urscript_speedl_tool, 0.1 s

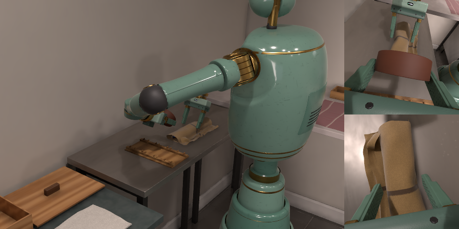R 110 827 1823, -28 88 -37, -80 0 61, 68. L -10 739 1661, 52 50 69, 79 0 -61, 84. Base. Camera 1728, 1 40 92, 100 -3 0

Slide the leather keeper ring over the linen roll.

speedl(in_tool([-0.027, -0.005, 0.071, 0.00, 0.00, 0.00]), a=5) # right
rq_move(87) # right
speedl(in_tool([0.000, 0.000, 0.000, 0.00, 0.00, 0.00]), a=5) # left
rq_move(74) # left
set_base([0.000, 0.000, 0.00])
